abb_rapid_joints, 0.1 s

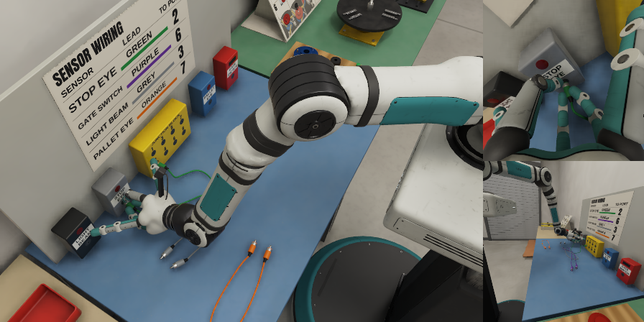R joints -38 75 84 45 -50 164, 707 329 60, 91 1 -41, -41 -1 -91, 16, tips 0 -14 146, 112 -37 130, 11 13 148, -11 13 148, -112 -36 130. Torso joints 830. Base. Camera 207 618 958, 30 -49 -82, -86 -51 -1
MoveAbsJ [-37.8,75.3,84.3,45.3,-50.3,164.0], vmax, fine, tool0;
g_MoveTo 16.4;
Set_thumb [0.0,-14.3,146.5];
Set_index [112.4,-36.9,129.5];
Set_middle [11.1,13.5,147.8];
Set_ring [-10.8,12.9,147.7];
Set_little [-112.4,-36.5,129.6];
Set_torso [830.0];
Set_base [0.0,0.0,0.0];

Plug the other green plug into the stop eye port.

MoveAbsJ [-37.4,75.7,83.1,44.8,-50.8,163.9], vmax, fine, tool0;
g_MoveTo 23.6;
Set_thumb [0.0,-14.4,146.5];
Set_index [112.5,-37.0,129.4];
Set_middle [-25.0,-0.1,123.3];
Set_ring [25.1,2.8,125.7];
Set_little [-112.8,-36.5,129.4];
Set_base [0.1,0.0,0.0];
